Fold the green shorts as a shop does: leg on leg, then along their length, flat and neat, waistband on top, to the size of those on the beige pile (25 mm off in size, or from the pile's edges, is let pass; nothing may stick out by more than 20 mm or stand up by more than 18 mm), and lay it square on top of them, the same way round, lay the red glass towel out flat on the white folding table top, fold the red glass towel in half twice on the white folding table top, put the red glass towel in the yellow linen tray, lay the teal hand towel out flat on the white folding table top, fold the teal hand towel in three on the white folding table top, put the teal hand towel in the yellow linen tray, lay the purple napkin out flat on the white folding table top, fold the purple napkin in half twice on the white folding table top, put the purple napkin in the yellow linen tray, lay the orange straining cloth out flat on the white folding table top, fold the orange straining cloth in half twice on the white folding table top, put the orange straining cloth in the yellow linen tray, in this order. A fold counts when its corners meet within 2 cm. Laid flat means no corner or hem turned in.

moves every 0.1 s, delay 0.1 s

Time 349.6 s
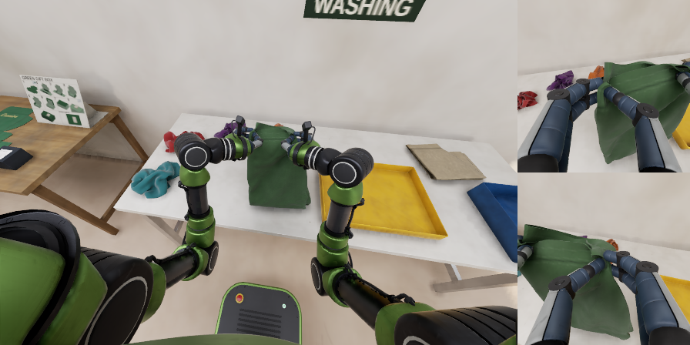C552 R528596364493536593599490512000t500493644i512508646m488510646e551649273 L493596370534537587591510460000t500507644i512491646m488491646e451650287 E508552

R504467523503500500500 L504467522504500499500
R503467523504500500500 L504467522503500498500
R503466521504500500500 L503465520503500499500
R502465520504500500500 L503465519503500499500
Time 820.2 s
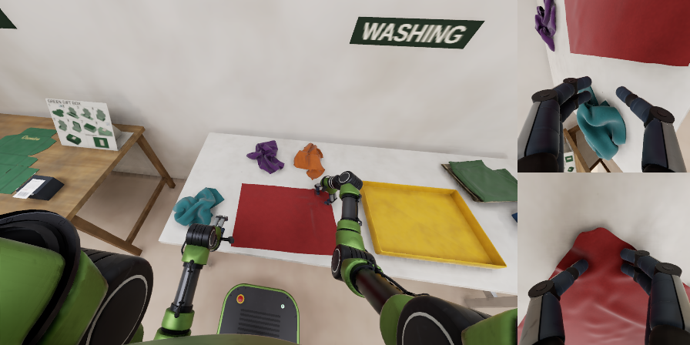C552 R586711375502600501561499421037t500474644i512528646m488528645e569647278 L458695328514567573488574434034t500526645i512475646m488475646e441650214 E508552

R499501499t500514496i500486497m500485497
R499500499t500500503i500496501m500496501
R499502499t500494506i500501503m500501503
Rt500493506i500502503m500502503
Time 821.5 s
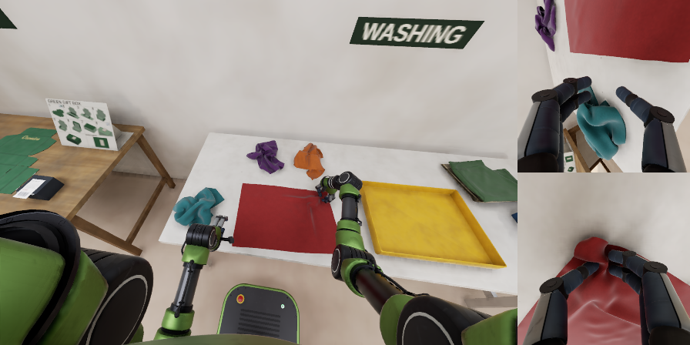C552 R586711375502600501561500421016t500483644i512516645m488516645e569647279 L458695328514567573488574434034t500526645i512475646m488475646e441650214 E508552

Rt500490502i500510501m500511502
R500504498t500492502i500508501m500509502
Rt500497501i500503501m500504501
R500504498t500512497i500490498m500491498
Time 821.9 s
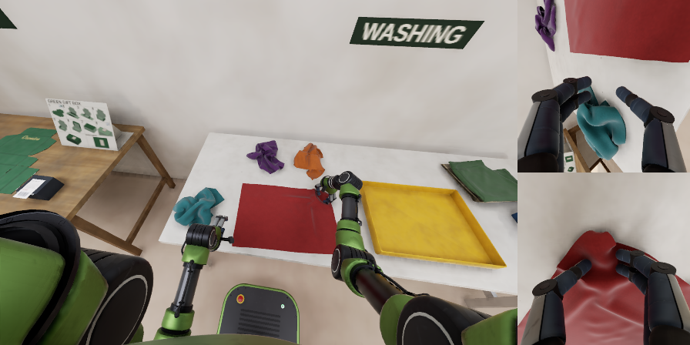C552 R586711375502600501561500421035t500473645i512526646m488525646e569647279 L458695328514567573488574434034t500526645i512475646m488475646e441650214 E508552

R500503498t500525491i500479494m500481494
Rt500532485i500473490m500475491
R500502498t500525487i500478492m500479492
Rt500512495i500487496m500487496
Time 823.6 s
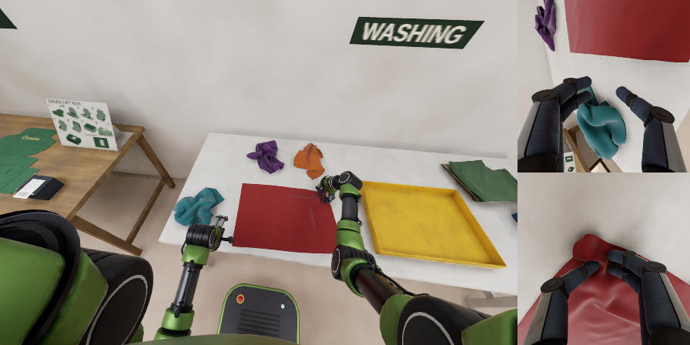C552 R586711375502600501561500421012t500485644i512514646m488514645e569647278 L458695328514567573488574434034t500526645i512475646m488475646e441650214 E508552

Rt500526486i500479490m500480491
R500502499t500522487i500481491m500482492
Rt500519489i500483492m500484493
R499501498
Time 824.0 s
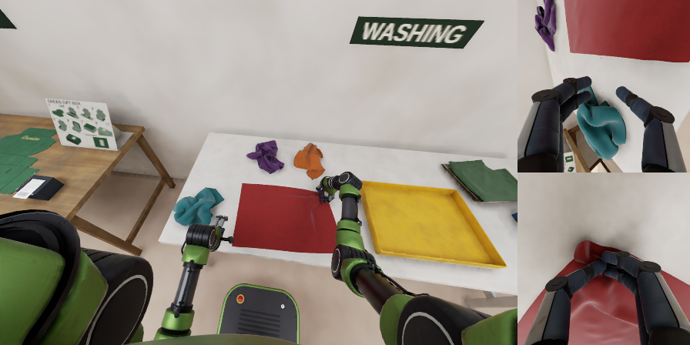C552 R586712374502600501561499421000t500495640i512506643m488506643e569647278 L458695328514567573488574434034t500526645i512475646m488475646e441650214 E508552

R499502498
hold
R500503499t500517491i500485493m500486493
Rt500516492i500486494m500487494
Rt500515492m500488494
Rt500517490i500485492m500486493
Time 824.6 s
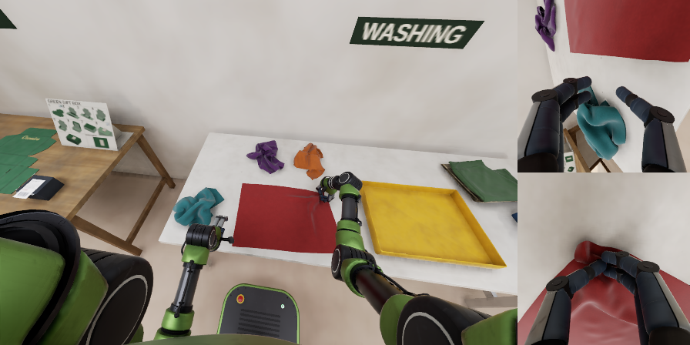C552 R586712375502600501561499421000t500495640i512506643m488505643e569647278 L458695328514567573488574434034t500526645i512475646m488475646e441650214 E508552

Rt500519489i500483492m500484492
hold
hold
Rt500519488i500483491
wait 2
R500499499
R500495499
R499490499
R499485498
R499483498
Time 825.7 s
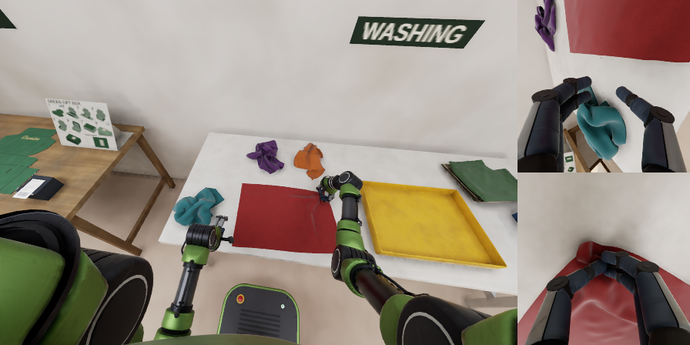C552 R586711372502600501560499420000t500496640i512505643m488505643e569648276 L458695327514567573487574434034t500526645i512475646m488475646e440650212 E508552

R500483499m500484491
R500483499t500519489
R500484500
R500486500
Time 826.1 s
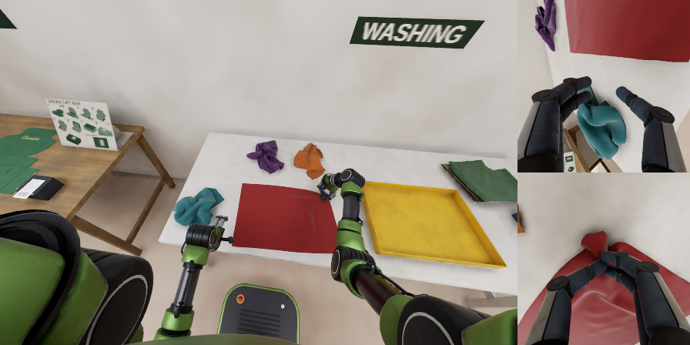C552 R586705374502600501561499421000t500496640i512505643m488505643e568648277 L458695328514567573488574434034t500526645i512475646m488475646e441650213 E508552

R500489500i500482491
R499492499m500483491
R499496499
Rt500519488
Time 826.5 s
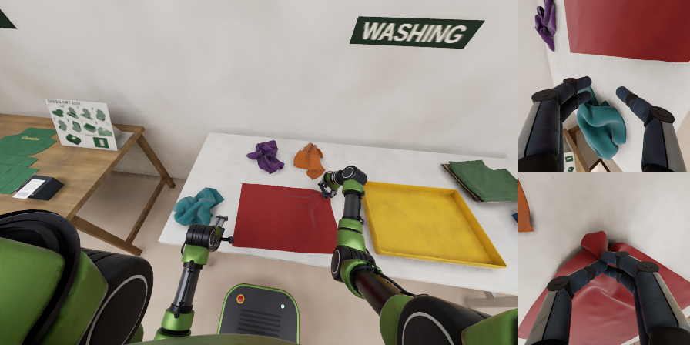C552 R586701372502600501560499420000t500496640i512505644m488505644e568648275 L458695327514567573488574434034t500526645i512475646m488475646e440650212 E508552

hold
hold
R500497499502500498500
R500495499504500495500
R499492498507500491500
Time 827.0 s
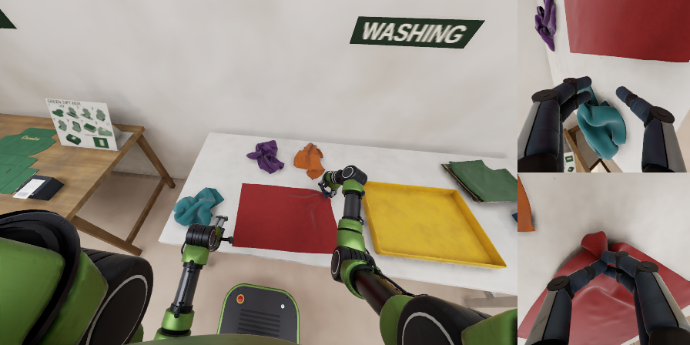C552 R586701372503600502560499420000t500496640i512505644m488505644e568648275 L458695327514567573488574434034t500526645i512475646m488475646e440650212 E508552

R499489498509500488500
R498487498510500487500
R498486499510500487500
R498487498510500487500
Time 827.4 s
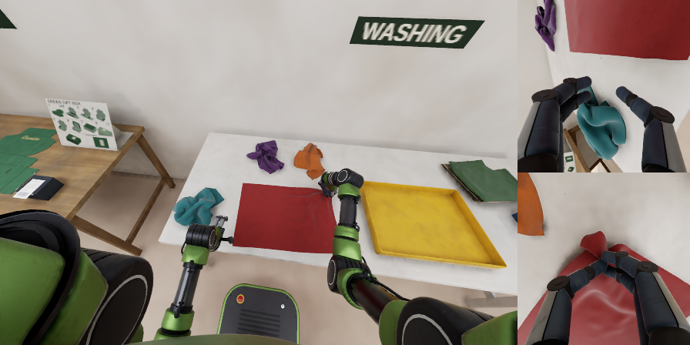C552 R586697372517598512560500420000t500496640i512505644m488505644e565651269 L458695327514567573488574434034t500526645i512475646m488475646e440650212 E508552

R498488498510500487500
R499490498509500488500
R499492498507500491500
R499495499504500495500
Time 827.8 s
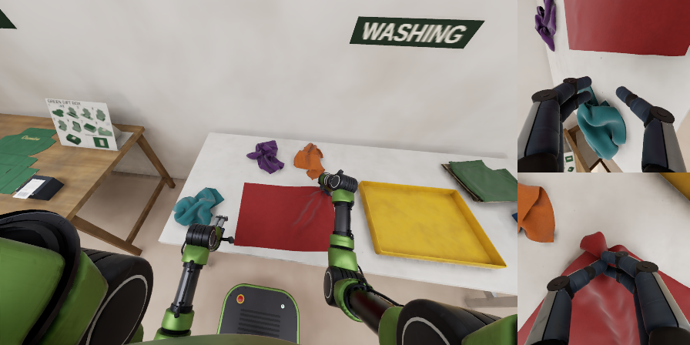C552 R586693374531592523561500421000t500496640i512505644m488505644e561654264 L458695328514567573488574434034t500526645i512475646m488475646e441650213 E508552

R500498499502500498500
R500499499501500499500
hold
hold
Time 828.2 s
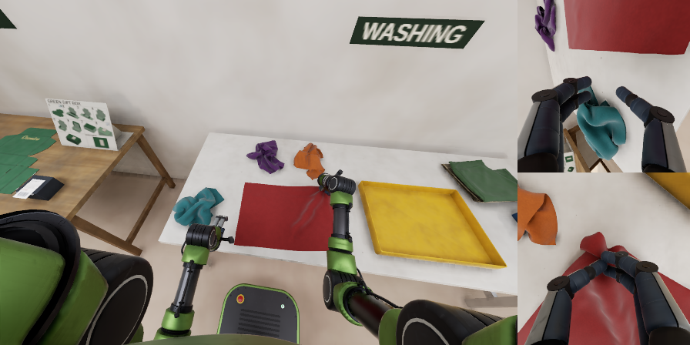C552 R586692374534591526561500420000t500496640i512505644m488505644e561654262 L458695328514567573488574434034t500526645i512475646m488475646e441650214 E508552

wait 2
R499499499501497500500
R498499499503493499500
R498499498505488499500
R498498497506484498500
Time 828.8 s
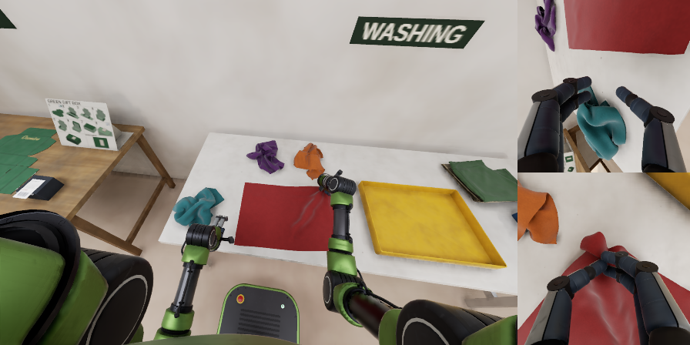C552 R585692374533590528563500422000t500496640i512505644m488505644e560655261 L458695328514567573488574434034t500526645i512475646m488475646e441650214 E508552

R498498497506481498500
R498498498506480498500
R497498498507480498500
R497499498507480498500
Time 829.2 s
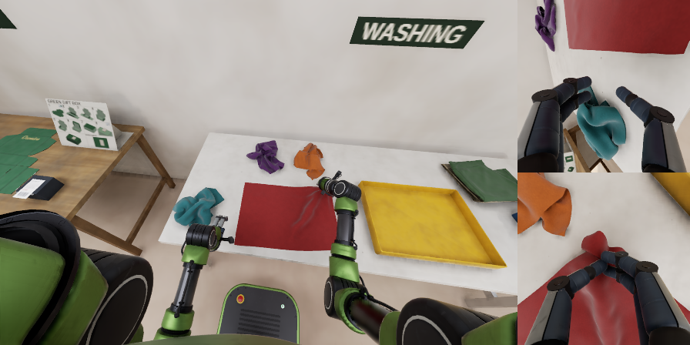C552 R584691374528587541578504438000t500496640i512505644m488505644e561656258 L458695328514567573488574434034t500526645i512475646m488475646e441650214 E508552

R497498497507480498500
R498498498507480498500
R498498498507480498500
R498498498507480498500
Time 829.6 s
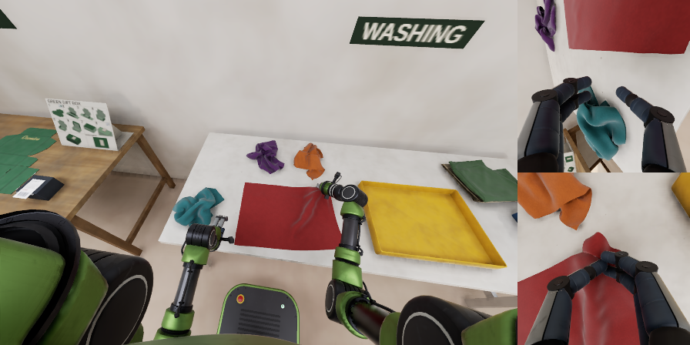C552 R583691374519582553591506459000t500496640i512505644m488505644e561656255 L458695328514567573488574434034t500526645i512475646m488475646e441650214 E508552

R498498498506480498500
R498498498506480498500
R498498498507481498500
R498498498507481498500
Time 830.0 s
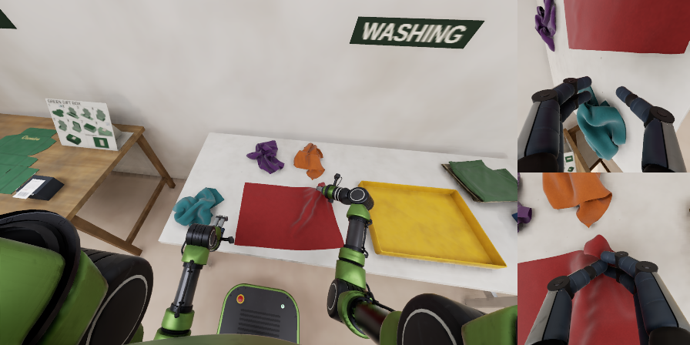C552 R582690374507577563598506482000t500497640i512504644m488505644e563656256 L458695328514567573488574434034t500526645i512475646m488475646e441650214 E508552

R498498498507481498500
R498498498506480498500
R498498498506480498500
R498498498506481498500
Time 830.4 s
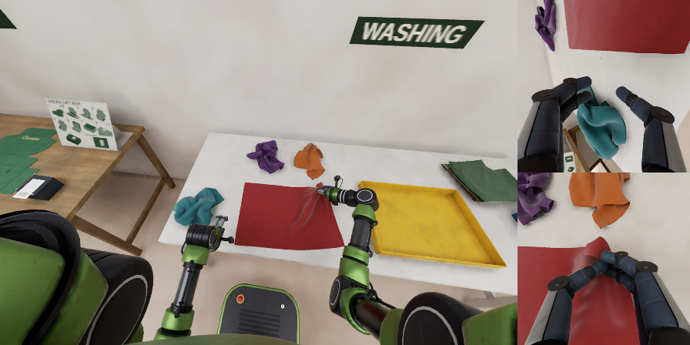C552 R581690373493572569600504506000t500497640i512504644m488505644e565655258 L458695328514567573488574434034t500526645i512475646m488475646e441650214 E508552

R498498498505483498500t500519489
R499498498504487499500
R499499499503492499500m500483491
R499499499i500481490
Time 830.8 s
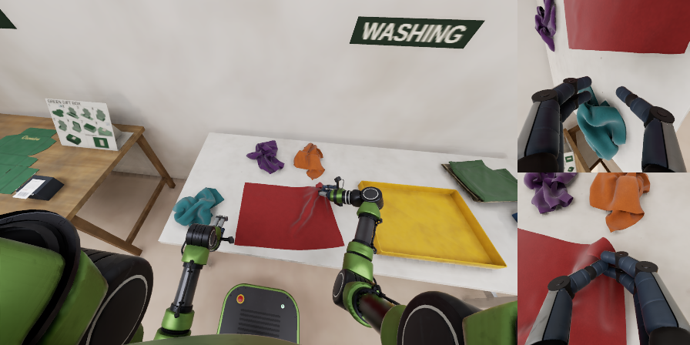C552 R580689373480567571596501527000t500498640i512505644m488503643e568654262 L458695328514567573488574434034t500526645i512475646m488475646e441650214 E508552

Rt500516490m500485492
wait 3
Rm500485492
hold
Ri500483491
L501499500
R498498499501499501500 L505497503502502499500
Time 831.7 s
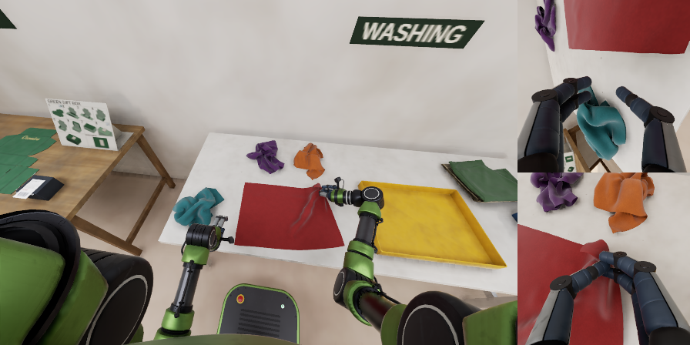C552 R580689373478567571595500530000t500500639i512502644m488501643e569654262 L458695328514567573488574434034t500526645i512475646m488475646e441650214 E508552

R498496499502498501500t500517489i500482490 L512494506504503499500
R497495499503496502500 L519490511506506498500
R496493499505495502500 L526487514508507497500t500499500i500501500
R495492499506494502500 L529486517509508496500m500501500
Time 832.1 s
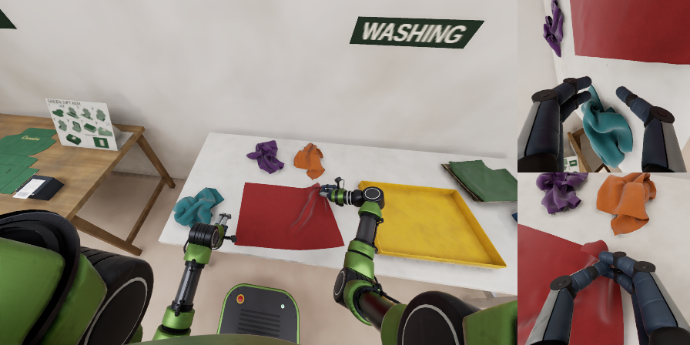C552 R579688373475564572594500533000t500500639i512502644m488501643e569653262 L463692331518563575486577438034t500526645i512475646m488475646e439650215 E508552

R495492499506494502500 L531486517510509496500
R496492498506494503500 L531487517510509496500
R496492498506494503500 L532488517510509496500
R496493498506494503500 L532488516510509496500
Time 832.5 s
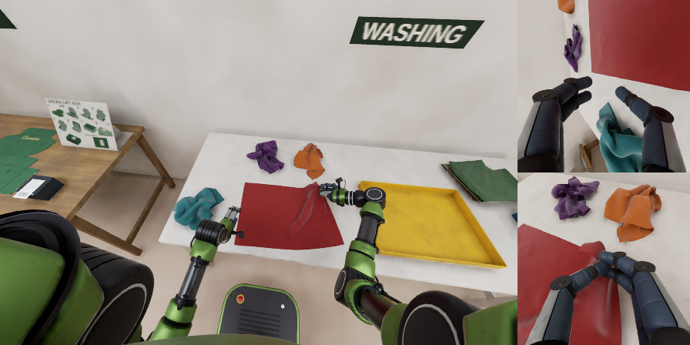C552 R578685373467558575592501540000t500500639i512502644m488501643e570653263 L474688338528553580484585449033t500525645i512476646m488476646e437652219 E508552

R495493499506494503500 L532488515510509496500t500499500
R496493498506494503500 L532488515510509496500
R496492498506494502500 L532489515510509497500
R497492498506495502500 L533490515510509496500
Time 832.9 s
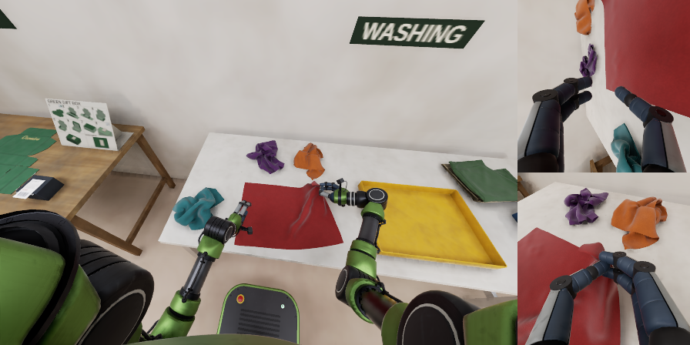C552 R577683370460551576589501546000t500500639i512502644m488501643e570653261 L486684342540542581483591461032t500525645i512476646m488476646e435653223 E508552

R497493498505495503500 L534491515509508496500
R497493499505495503500 L534492514508508495500t500501500
R497493499504495503500 L535491514508508494500
R496492499504495503500 L535491513508508494500
